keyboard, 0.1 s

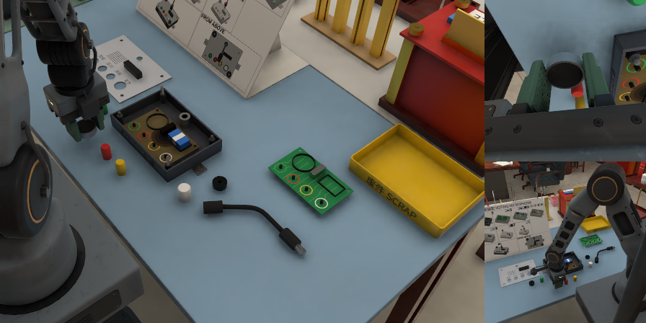R -264 740 728, 1 100 0, 76 -1 65, 38. Base. Camera 787, 3 75 66, 100 -4 0

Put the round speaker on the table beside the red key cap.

> f9 x10
